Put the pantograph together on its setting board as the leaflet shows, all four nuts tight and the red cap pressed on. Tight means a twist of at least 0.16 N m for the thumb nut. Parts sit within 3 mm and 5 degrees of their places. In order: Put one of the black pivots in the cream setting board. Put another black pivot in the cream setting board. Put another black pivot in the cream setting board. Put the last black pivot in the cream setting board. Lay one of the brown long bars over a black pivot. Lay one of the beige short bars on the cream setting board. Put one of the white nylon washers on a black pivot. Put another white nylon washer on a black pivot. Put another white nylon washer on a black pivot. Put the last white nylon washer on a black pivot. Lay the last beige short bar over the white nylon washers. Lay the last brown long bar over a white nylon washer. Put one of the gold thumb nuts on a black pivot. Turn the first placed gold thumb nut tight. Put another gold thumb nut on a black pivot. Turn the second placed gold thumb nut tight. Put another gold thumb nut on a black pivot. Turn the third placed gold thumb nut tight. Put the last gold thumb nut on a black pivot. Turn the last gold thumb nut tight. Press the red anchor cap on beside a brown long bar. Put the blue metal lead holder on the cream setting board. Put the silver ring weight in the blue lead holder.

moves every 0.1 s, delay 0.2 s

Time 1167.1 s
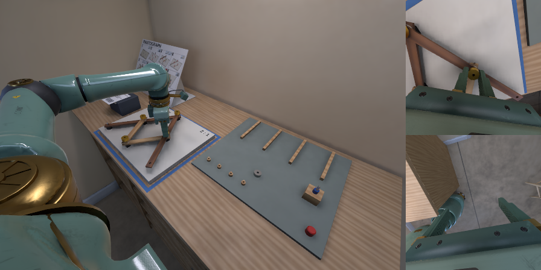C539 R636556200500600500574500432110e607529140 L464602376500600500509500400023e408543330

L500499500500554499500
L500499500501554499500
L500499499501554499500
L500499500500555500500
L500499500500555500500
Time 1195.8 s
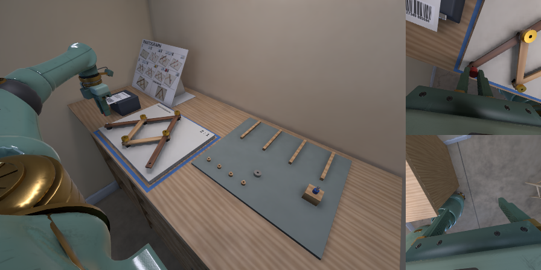C539 R636556200500600500574500432110e607529140 L399593397500600500584500446019e402541325

L497514496
L500507499
hold
hold
hold
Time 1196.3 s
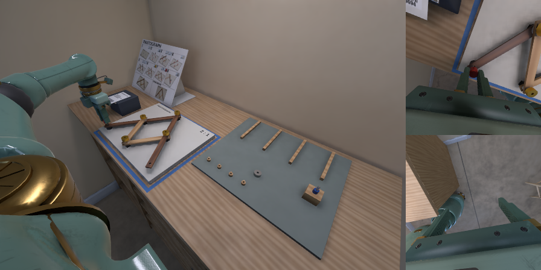C539 R636556200500600500574500432110e607529140 L397601395500600500584500446019e400541322

L500500500
hold
L500501501
L500503500
L500505500
L499505500
L499505500
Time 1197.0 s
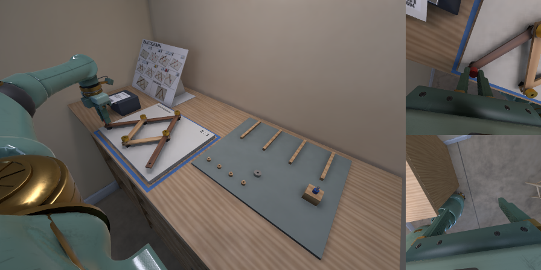C539 R636556200500600500574500432110e607529140 L397601395500600500584500446019e400541323

L499504499
L500504499
L500504500
L499504500
hold
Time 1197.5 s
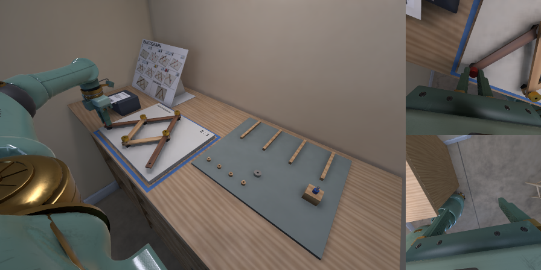C539 R636556200500600500574500432110e607529140 L397604395500600500584500446019e400542323

L499500500
hold
hold
hold
hold
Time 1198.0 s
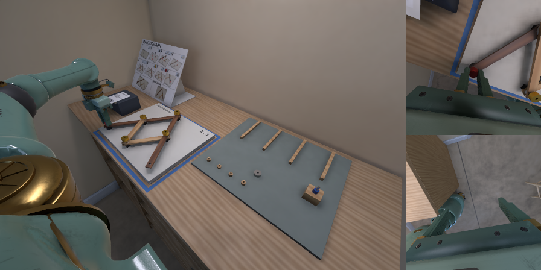C539 R636556200500600500574500432110e607529140 L397604395500600500584500446019e400542323

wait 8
L499499499500500500515
hold
L500499500
hold
hold
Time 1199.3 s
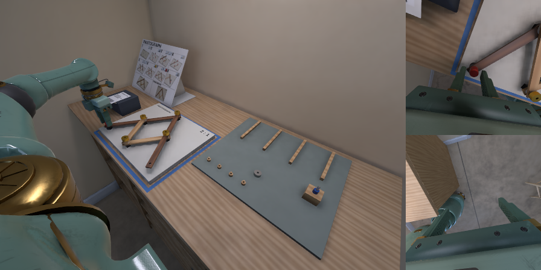C539 R636556200500600500574500432110e607529140 L397604395500600500584500446034e400542323

hold
L500484499
L503469498500501500500
L518470491500502500500
L535480484500503500500
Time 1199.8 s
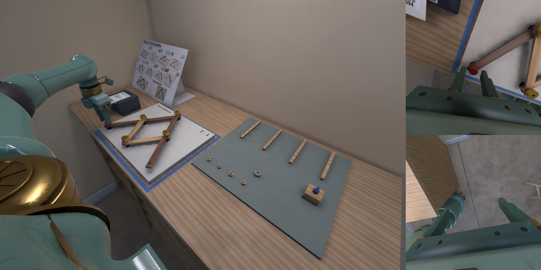C539 R636556200500600500574500432110e607529140 L397600395500600500584500446034e400541322

L546489479500504500500
L552496477499505500500
L553499477499505500500
L553500477499505500500
L553501476499506499500
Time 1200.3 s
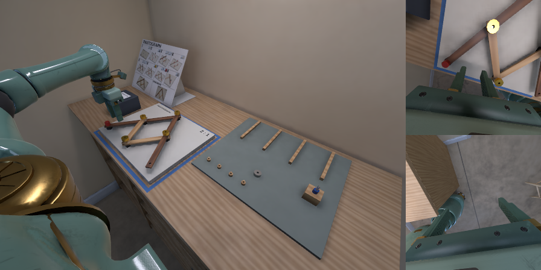C539 R636556200500600500574500432110e607529140 L418592386499600501580501440034e395539317

L553501476499506499500
L552500476499505499500
L552500476499505499500
L553500475499506500500
L553500476499506500500
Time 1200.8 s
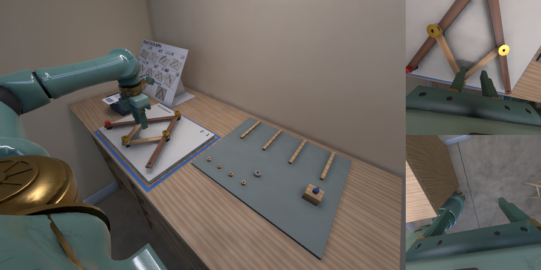C539 R636556200500600500574500432110e607529140 L446592374499600501574501433034e397539319

L553500476499505499500
L553500476500505499500
L552499475500505500500e528502522
L552499476500505500500
L551499477500505499500
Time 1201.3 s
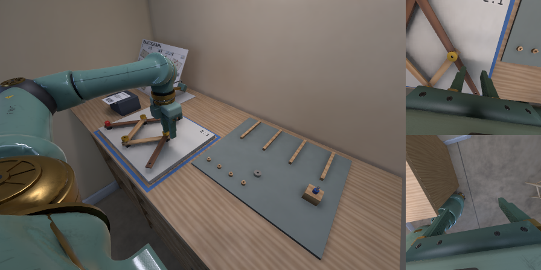C539 R636556200500600500574500432110e607529140 L474592362499600501567501426034e407542329

L551500477499506499500
L551499477499506499500
L552498476500505500500
L552499476500505500500
L552500477500505499500
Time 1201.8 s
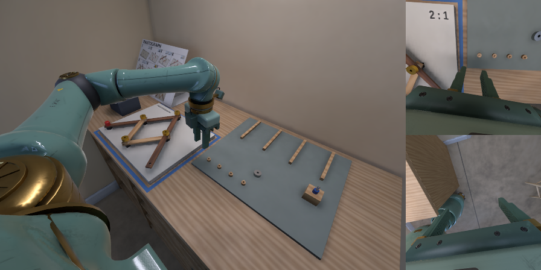C539 R636556200500600500574500432110e607529140 L502592350499600500559500420034e428543341

L551500476500505499500
L551499476500505499500
L552500477500506499500
L553500477500506499500
L552500476500505499500
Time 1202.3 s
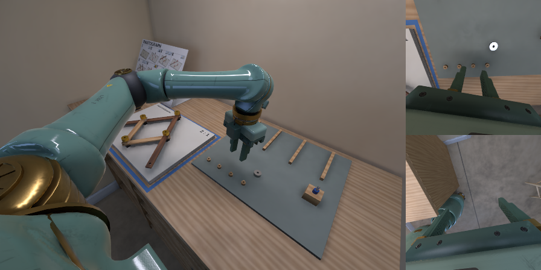C539 R636556200500600500574500432110e607529140 L530592337499600500552501414034e456543346

L552500476500505499500
L552500477500505499500
L552500477500505499500e551505478
L551500478500505499500
L549500478500505499500
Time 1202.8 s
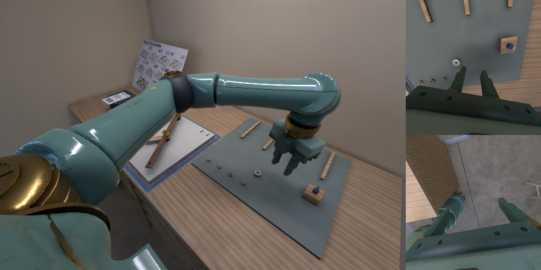C539 R636556200500600500574500432110e607529140 L558592325499600500543501410034e485542340

L542499482501505499500
L533499486501504499500
L518499493
L506499499
hold
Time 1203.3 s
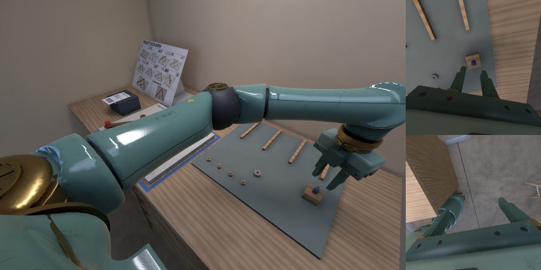C539 R636556200500600500574500432110e607529140 L580592315498600500536501407034e508543325

hold
hold
hold
L498516501
L496531502499500499500
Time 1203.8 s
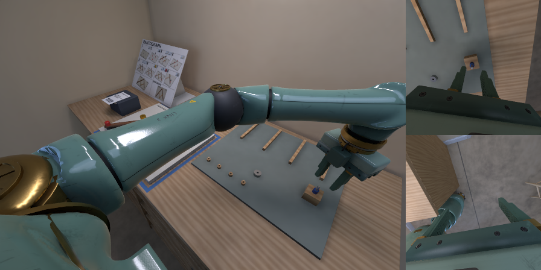C539 R636556200500600500574500432110e607529140 L580592315499600501536501407034e509543324

L496532502
L498522501
L499511500
hold
hold
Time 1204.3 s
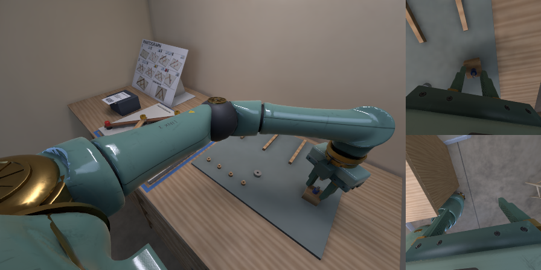C539 R636556200500600500574500432110e607529140 L579605316500600500536500407034e508550325

L500499500500500500466
hold
hold
hold
hold
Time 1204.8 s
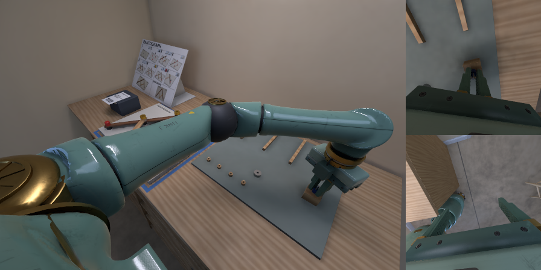C539 R636556200500600500574500432110e607529140 L579605316500600500536500407012e508551325

hold
hold
L500483499
L498466500
L488456502
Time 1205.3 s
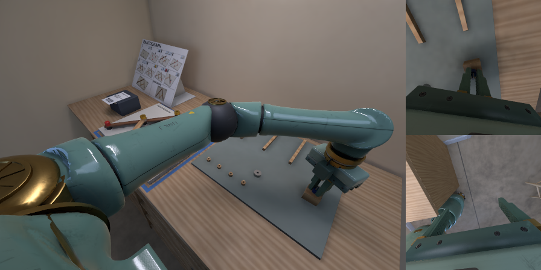C539 R636556200500600500574500432110e607529140 L579604316500600500536500407012e508551325

L476458504
L461472508
L450488510
L444497512
L442499512e449501524
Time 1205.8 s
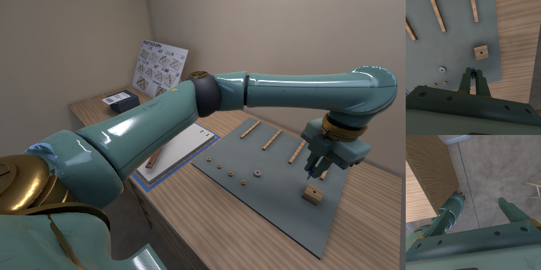C539 R636556200500600500574500432110e607529140 L568586318501600500536500407012e499540332

L442500511e447502520
L442501512e445501516
L441501512e444500511
L441500512e442501507
L441500512e442501502
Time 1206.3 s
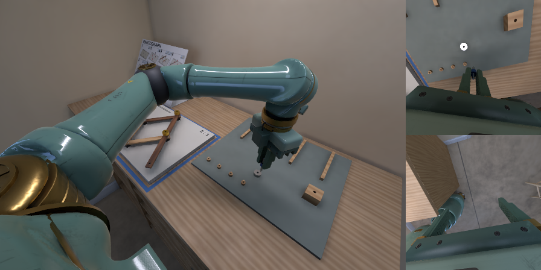C539 R636556200500600500574500432110e607529140 L537586324501600500536500407012e471539344

L442500511e442500497
L442500511e441501492
L442500511
L442501511
L442500512
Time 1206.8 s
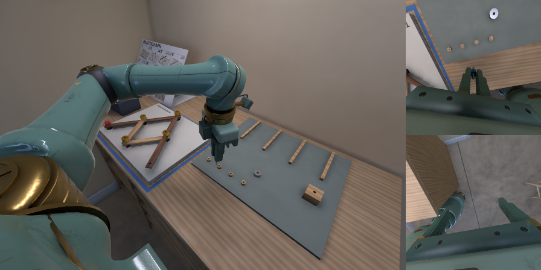C539 R636556200500600500574500432110e607529140 L507586330501600500536500407012e439540344

L442500512
L442501512
L442501512
L444502511
L454507509
